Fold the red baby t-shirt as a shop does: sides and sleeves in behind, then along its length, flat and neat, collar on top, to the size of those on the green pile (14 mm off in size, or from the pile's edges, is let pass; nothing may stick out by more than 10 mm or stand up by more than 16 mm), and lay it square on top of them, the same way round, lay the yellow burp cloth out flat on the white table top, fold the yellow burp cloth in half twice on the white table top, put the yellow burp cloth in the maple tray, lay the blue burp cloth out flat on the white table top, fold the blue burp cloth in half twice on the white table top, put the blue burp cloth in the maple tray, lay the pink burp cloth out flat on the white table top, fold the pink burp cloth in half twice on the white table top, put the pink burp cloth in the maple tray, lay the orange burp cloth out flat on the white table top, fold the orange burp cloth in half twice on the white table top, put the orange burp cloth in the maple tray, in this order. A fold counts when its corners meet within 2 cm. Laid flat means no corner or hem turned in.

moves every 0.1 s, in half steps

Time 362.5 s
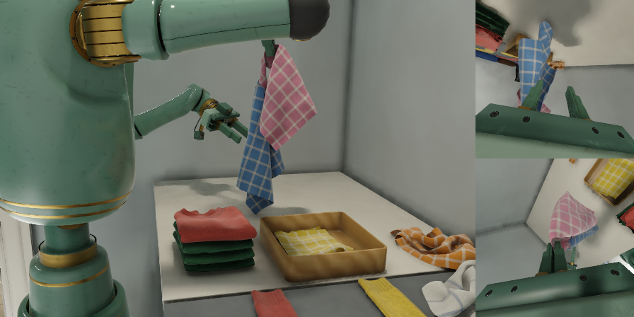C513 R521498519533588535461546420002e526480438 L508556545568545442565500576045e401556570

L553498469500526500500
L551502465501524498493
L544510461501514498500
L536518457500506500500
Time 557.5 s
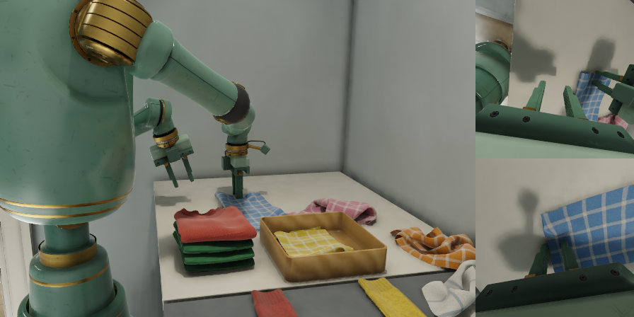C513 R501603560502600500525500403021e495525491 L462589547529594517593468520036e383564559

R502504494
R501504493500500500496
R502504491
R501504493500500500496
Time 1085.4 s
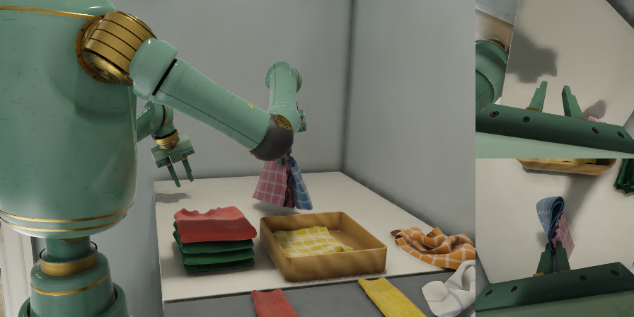C513 R531568525504600506414507450008e515537455 L462591554529594520590466529030e382574548

R505466491501502498500
R504470493
R504474493
R501486496
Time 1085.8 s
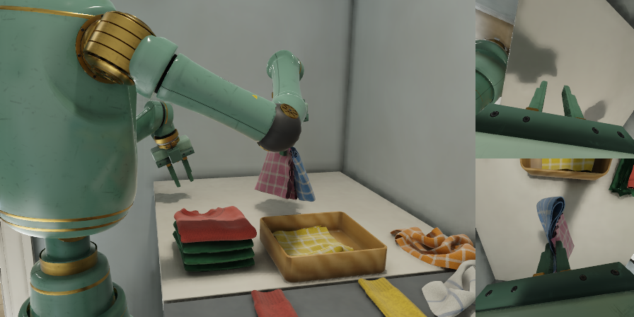C513 R532561524505600507413508451008e519532453 L462591554529594520590466529030e382574549

hold
R500500500
hold
hold
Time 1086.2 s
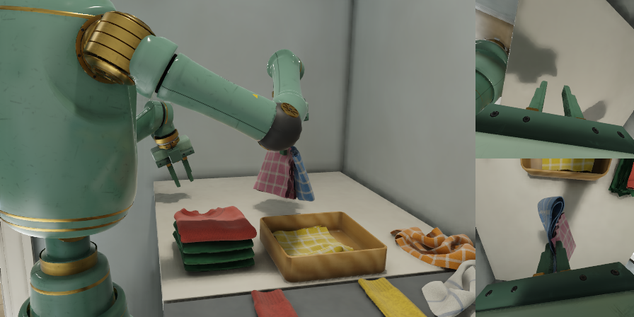C513 R532561524505600507413507451008e519532453 L462591554529594520590466529030e382574549

hold
hold
hold
hold
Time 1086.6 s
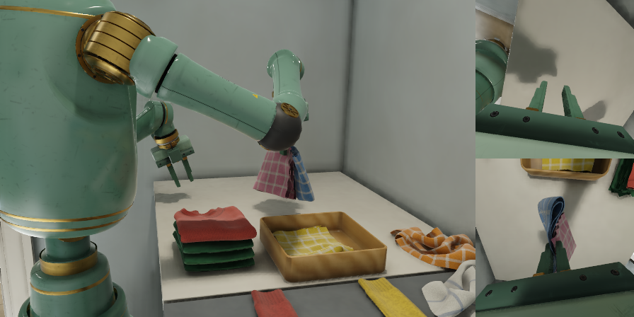C513 R532561524505600507413507451008e519532453 L462591554529594520590466529030e382574549

hold
hold
hold
hold
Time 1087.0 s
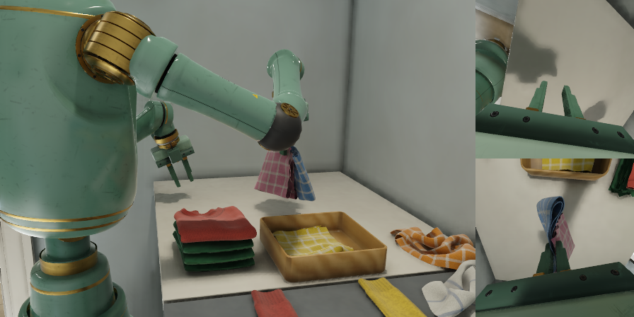C513 R532561524505600507413507451008e519532453 L462591554529594520590466529030e382574549

hold
hold
hold
hold
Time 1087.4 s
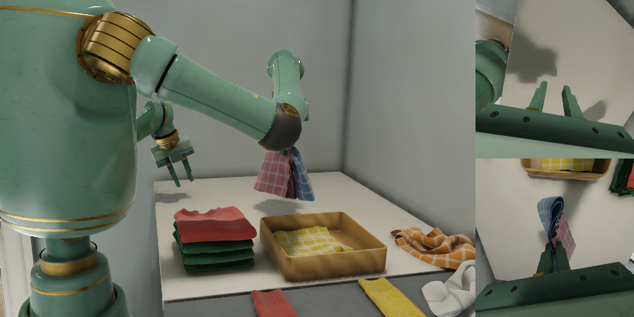C513 R532561524505600507413507451008e519532453 L462591554529594520590466529030e382574549

hold
hold
hold
hold
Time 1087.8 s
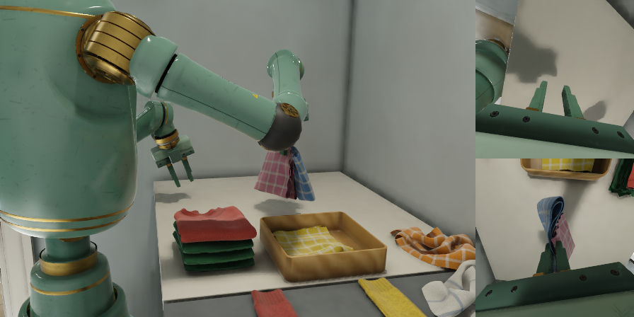C513 R532561524505600507413507451008e519532453 L462591554529594520590466529030e382574549

hold
hold
hold
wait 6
R504492493501502498500
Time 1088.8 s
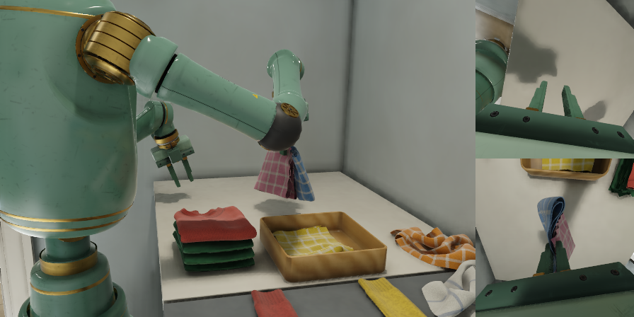C513 R532561524505600507413507451008e519532453 L462591554529594520590466529030e382574549

R507486482503504497500
R509482477503504497500
R509482477503502497500
R511482475503502497500
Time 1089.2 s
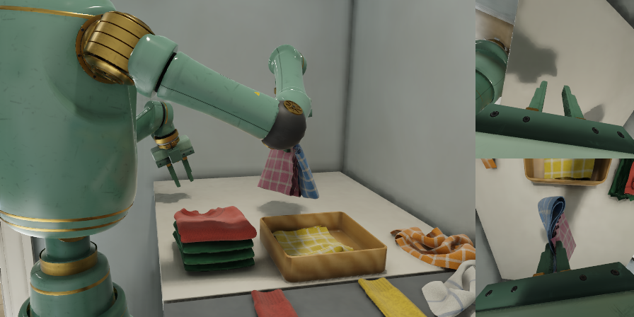C513 R534558519507599509412511453008e520530448 L462591554529594520590466529030e382574549

R513484472501504496500
R515484470501504496500
R513484466503504497500e503498469
R514488462504506495500
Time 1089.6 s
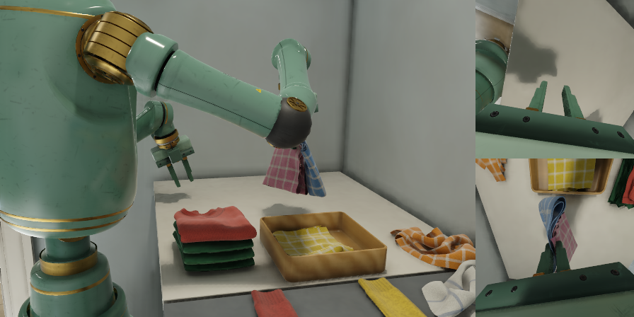C513 R537554512510599510412514455008e521528441 L462591554529594520590466529030e382574548

R514492459502506494500
R512492458501504496500
R511494457501504496500
R512496455502506494500
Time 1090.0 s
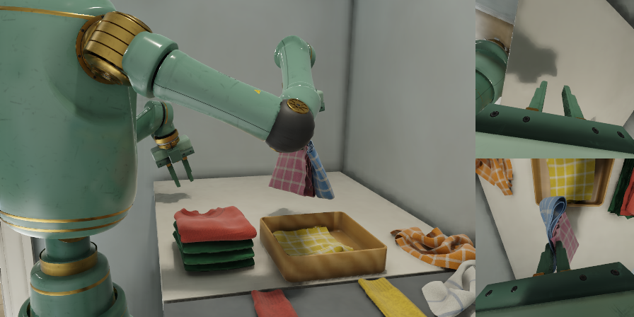C513 R540553503515598511411518459008e521528431 L462591554529594519590466529030e383574548

R513496453502506494500
R513496451501506496500e489502454
R511496449501506496500e486502454
R511496449502506494500
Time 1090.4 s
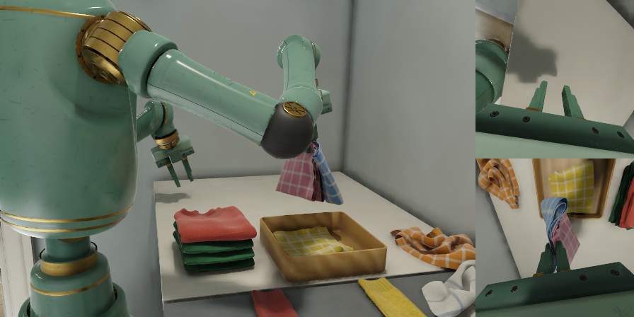C513 R542552494518598512410522463008e519528421 L462591554529594519590466529030e382574548

R511496449502506494500
R511498449502506494500
R513498448501504496500
R512502445501504496500e477496449
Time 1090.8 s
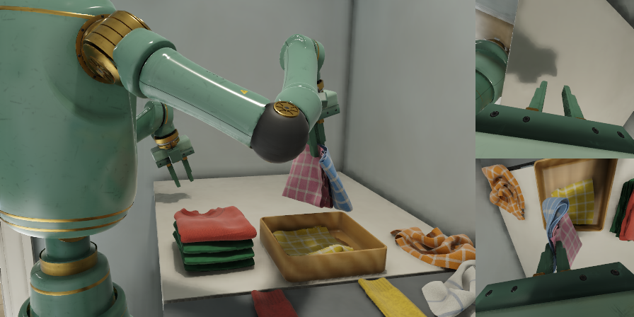C513 R545552482523596513409526467008e515526409 L462591554529594519590466529030e382574548

R512506445501506496500e474496450
R511506449e476492454
R509506455500504497500e477490459
R507508464501506496500e479494466
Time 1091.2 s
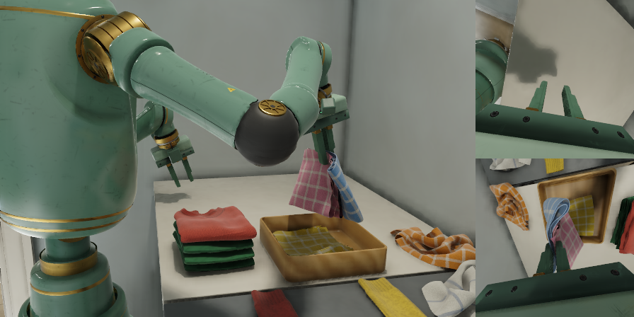C513 R548554470526596513409529470008e509525399 L462591554529594519590466529030e382574548

R505510473
R506516481501502498500
R503522487500502497500
R501528493
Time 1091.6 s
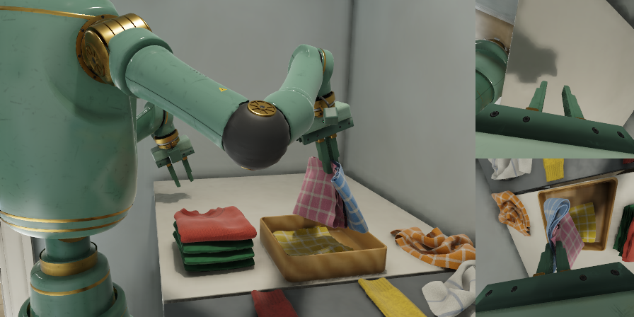C513 R549557465527595513409530472008e506525394 L462591554529594520590466529030e383574548

R501532496501500498500
R501532496503500497500
R501528496
R498516499
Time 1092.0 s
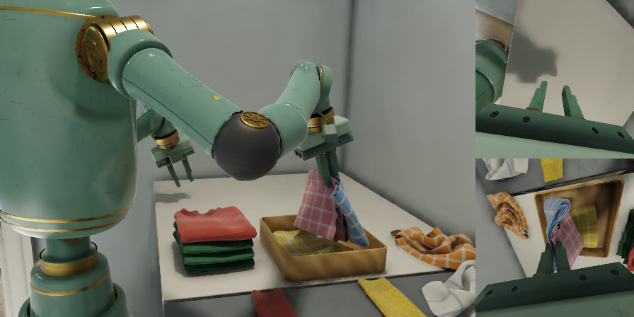C513 R549564464529595514409532472008e502529393 L462591554529594520590466529030e383574548

hold
hold
R500498500
hold
hold
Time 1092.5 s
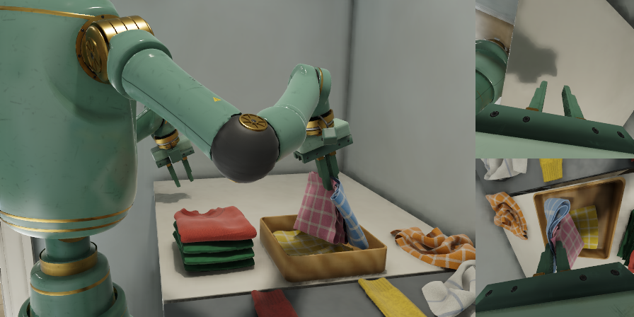C513 R549565464529595514409532472008e502529393 L462591554529594520590466529030e383574548

hold
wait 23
R507500501500504500500
R515502504500508500500
R519504506500512500500
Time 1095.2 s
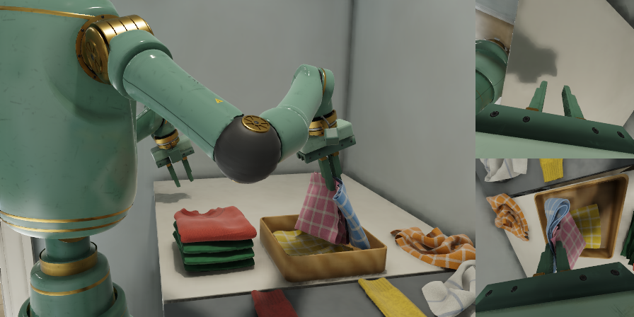C513 R552565464529595512408531476008e503530395 L462591554529594520590466529030e383574548

R521506502500516497500
R521506502500516497500
R523506504500516500500
R525508505501516498500
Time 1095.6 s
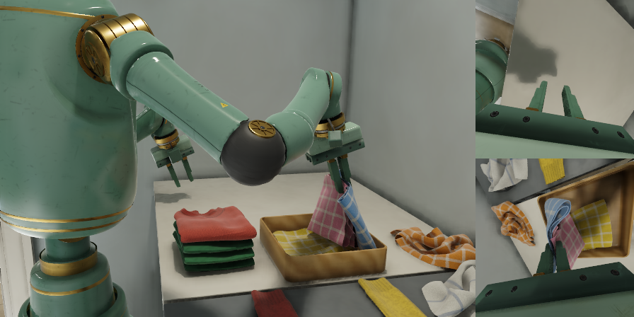C513 R557567465530595508406531487008e505532399 L462591554529594520590466529030e383574548

R522508505500516497500e503518521
R520508501500516497500
R518508500500516497500
R514508502501512498500
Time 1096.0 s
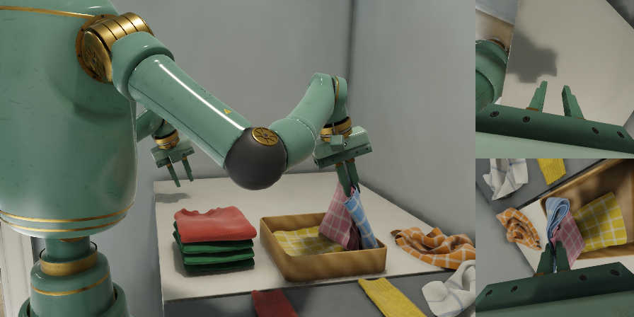C513 R561570466532594505406533497008e506535403 L462591554529594520590466529030e382574548

R513504500501510498500
hold
R503500500500502497500
R500500500
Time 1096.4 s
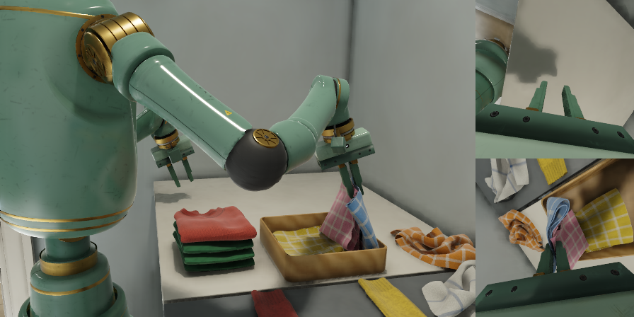C513 R563570466534594504406534500008e507536404 L462591554529594520590466529030e382574548

hold
hold
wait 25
R494500498
R488500498
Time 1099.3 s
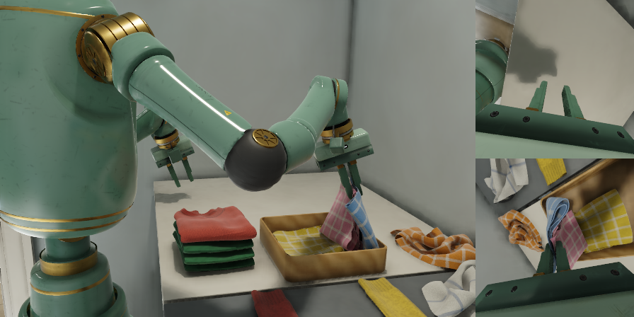C513 R562570466534594504406534500008e506536404 L462591554529594520590466529030e382574548

R485500496501498498500
R484502497501496498500
R484506497500496500500
R484508497500496500500
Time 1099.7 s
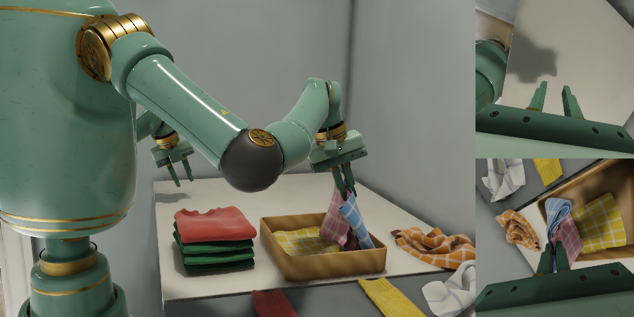C513 R559571465534594505406534498008e505535401 L462591554529594520590466529030e382574548

R483506496501496498500
R480506496501496498500
R480506496500496497500
R480508496500494497500
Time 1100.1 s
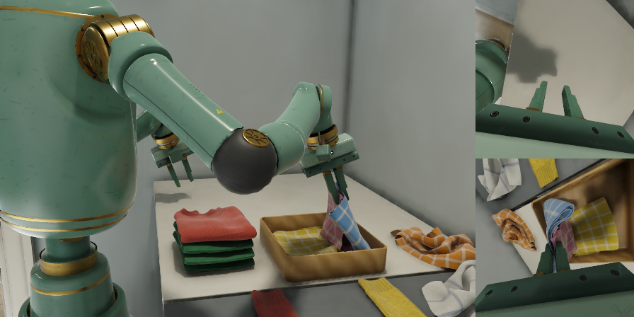C513 R554573464535593507407536494008e502535398 L462591554529594520590466529030e382574548

R479510498501494498500
R477510496500492497500e483506486
R477510496500492497500
R480512496500492497500
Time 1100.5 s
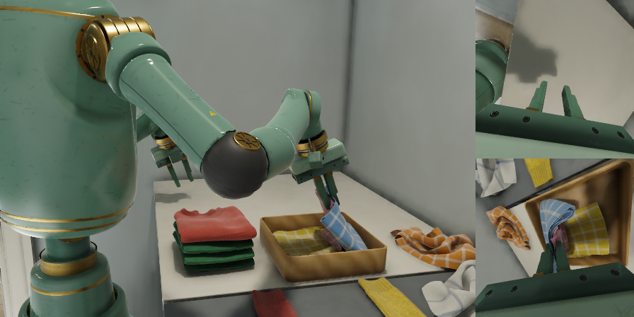C513 R550575463536593509408537489008e499535394 L462591554529594520590466529030e382574548

R480514496501492496500
R480516496501492496500
R479516498501492496500
R479518498500492497500
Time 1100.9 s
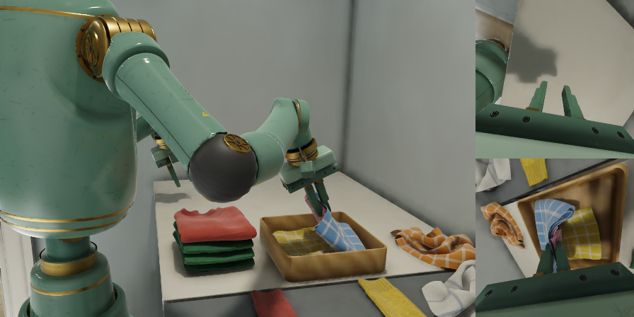C513 R545579463538592512410540483008e495535391 L462591554529594520590466529030e382574548

R480518496500492497500
R481518494501492496500
R483518496503494497500
R483518496503494497500
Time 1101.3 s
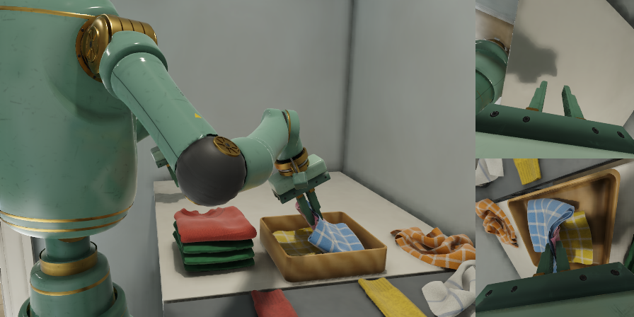C513 R541584462539591515412542478008e491536388 L462591554529594520590466529030e382574548

R484516497501494496500
R485516496500496497500
R487518497
R488518498501498498500
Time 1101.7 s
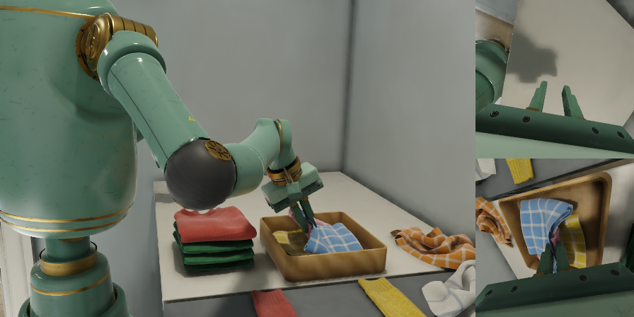C513 R538588461540590516413543476008e488536386 L462591554529594520590466529030e382574548

R490516497
R490516497500498497500e484512497
R491516498e484514500
R493514499
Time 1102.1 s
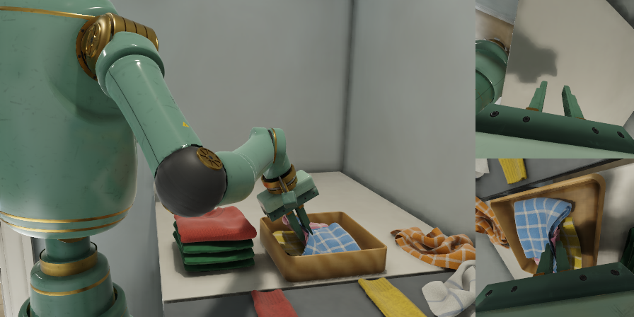C513 R536591460541590517414544475008e485539385 L462591554529594520590466529030e383574548

R494512500
R496510499501498498500
R497506500
hold
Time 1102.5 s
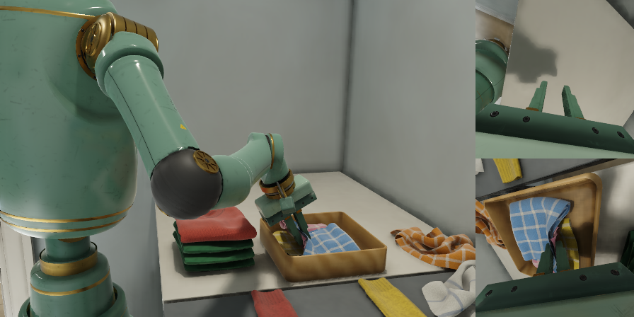C513 R535593460541589517414544474008e483539385 L462591554529594520590466529030e383574548

hold
hold
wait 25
R498500499499500502515
R497500500499500504509
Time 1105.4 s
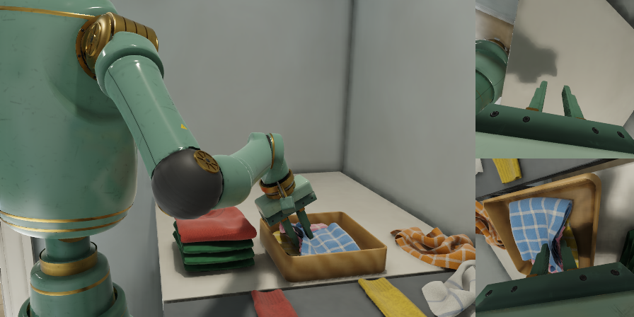C513 R535593460540590517414543474023e483539385 L462591554529594520590466529030e383574548

R497500500499500504500
R494502498498500506500
R494502498496500507506
R494502498498500509513
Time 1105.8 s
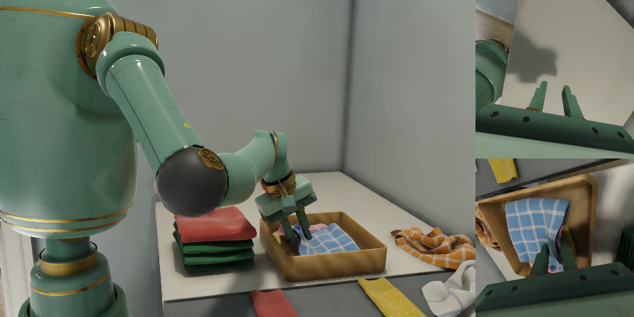C513 R534594460536592515412539473030e485539386 L462591554529594520590466529030e383574548

R494502498498500509500
R494500498498500509505
R493500499498500506500
R493500499498500506504
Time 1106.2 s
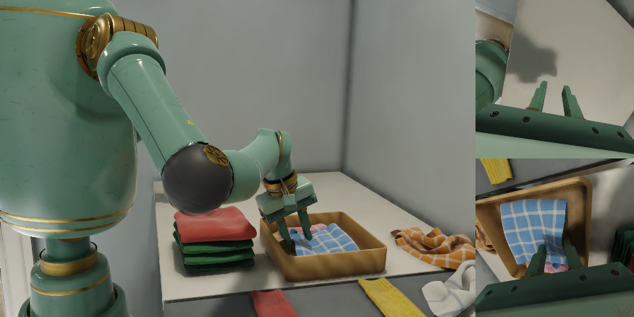C513 R533594460530594514410533473039e487538386 L462591554529594520590466529030e383574548

R494500500499500507500
R496500499498500506500
hold
hold
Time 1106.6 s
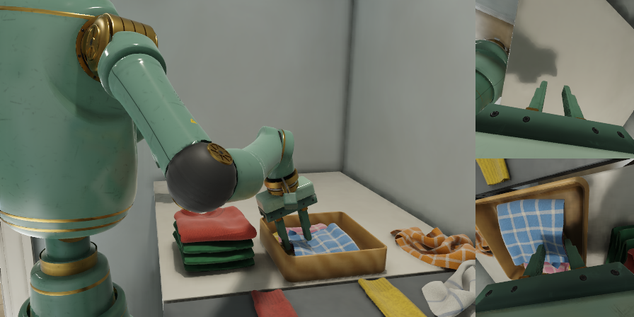C513 R532594460527595513409530472039e488538387 L462591554529594520590466529030e383574548

R497498500499500507500
R496498499498500512504
R496498499496500515500
R497492500494500516500
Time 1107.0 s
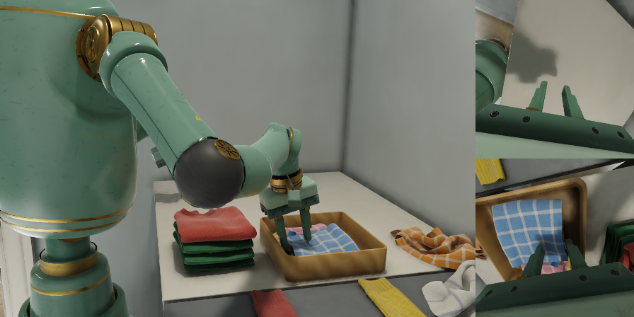C513 R531594460518598510406521472043e490537388 L462591554529594520590466529030e383574548

R497476500495504512500
R497460500498510509500
R497458500500516506500
R500466500500520503500
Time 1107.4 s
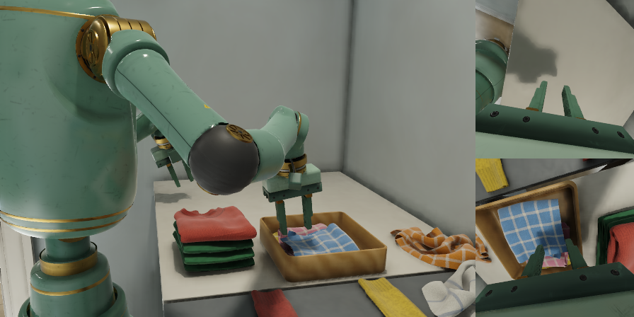C513 R531586460514599508403515481043e495532389 L462591554529594520590466529030e383574548

R502478501502522501500e506496502
R502488504504524498500
R502492504504526498500
R503494503504526498500
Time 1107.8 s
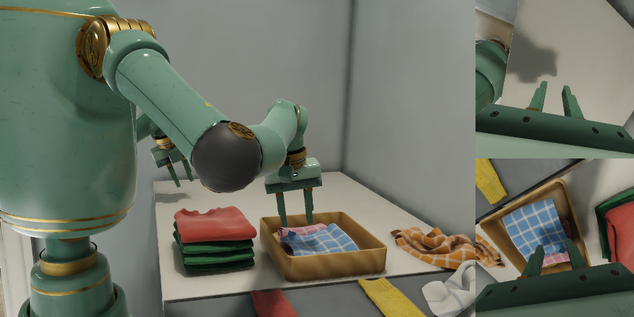C513 R531584460516598507401516500043e496531389 L462591554529594520590466529030e383574548

R503494503504526498500
R502494504505528497500
R503494505505528497500
R503496505506528500500
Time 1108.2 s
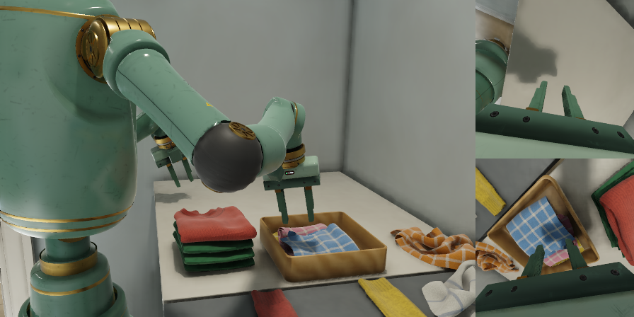C513 R532582461519598508404517522043e497531389 L462591554529594520590466529030e383574548

R505496504506530500500
R507496504505530497500e499512507
R506496505505528497500e498514509
R506496505504528498500
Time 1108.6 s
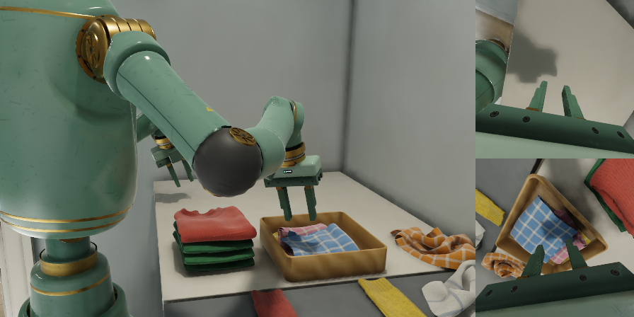C513 R534582462522597507412517543043e497533390 L462591554529594520590466529030e383574548

R506498505504530498500
R507500504505530497504
R507500504508528496500
R507500504511528496500
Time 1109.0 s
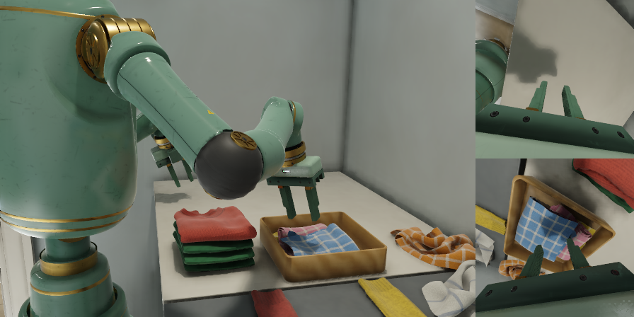C513 R535582463526596506423517561047e497535392 L462591554529594520590466529030e383574548

R506500505511526496500
R507500504510526495500
R507502504510526495500e489516504
R507502504510524495505e489518504
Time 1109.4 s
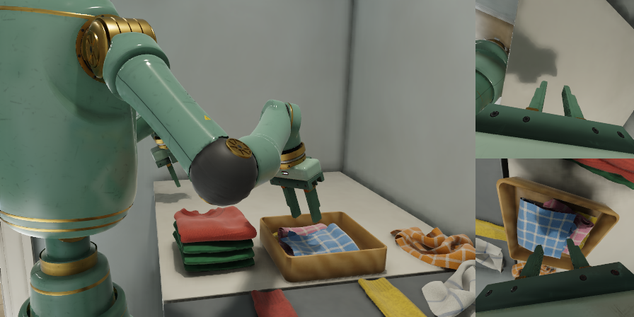C513 R537582464530595508437513577047e495537392 L462591554529594520590466529030e382574548

R507502504510524495500e492514504
R507502504508524496500e492514504
R507502504508522496500
R507502504508520496500
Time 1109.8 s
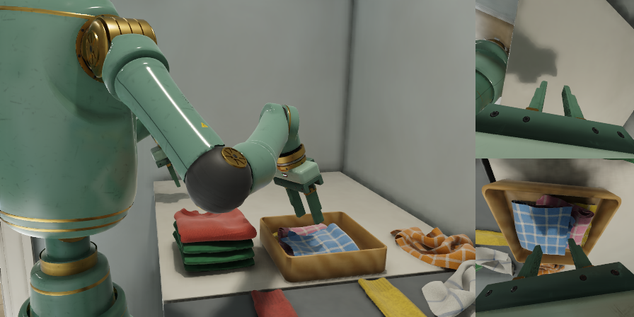C513 R539583465534593509453510587052e493540393 L462591554529594520590466529030e382574548

R507502504508520496500
R507502504508520496500
R507504504508518496500
R507504504505516497504
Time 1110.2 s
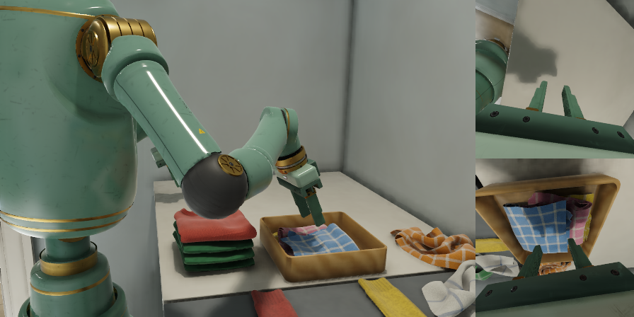C513 R541584466538592509468504595052e492543395 L462591554529594520590466529030e382574548

R506504502505514497500
R503504503505512497500
hold
R500500500500502500500
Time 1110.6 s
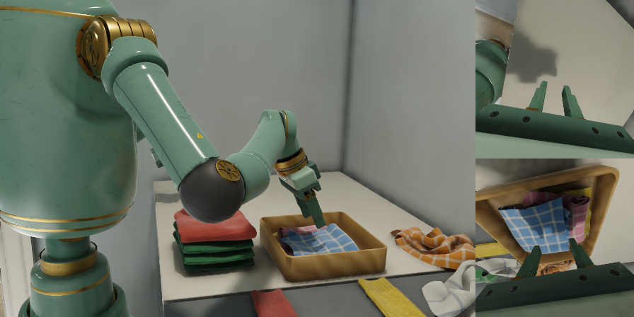C513 R542585466541591508475502597056e491545396 L462591554529594520590466529030e382574548

hold
R500498500
hold
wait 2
R481500492499500510500
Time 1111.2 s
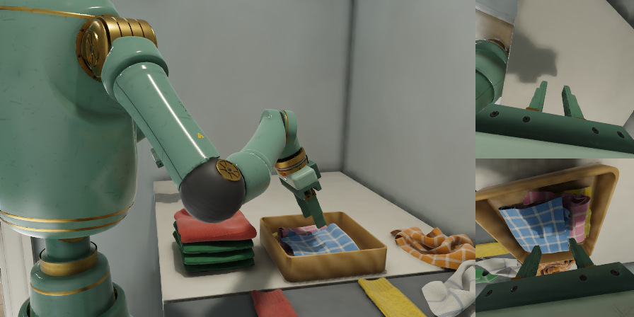C513 R542584466540591508475502597056e491545396 L462591554529594520590466529030e382574548

R460500482497500519500
R453500478495498522500
R457502479495498522500
R473502488497500513500
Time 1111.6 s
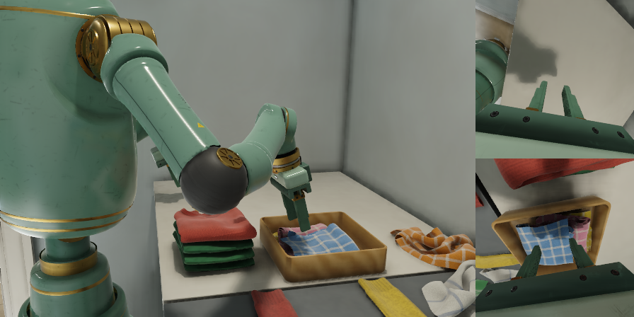C513 R532585462525597506474501597056e492540392 L462591554529594520590466529030e382574548

hold
hold
hold
R503500503499494502500e500506506
R508500506496486502500e505508510
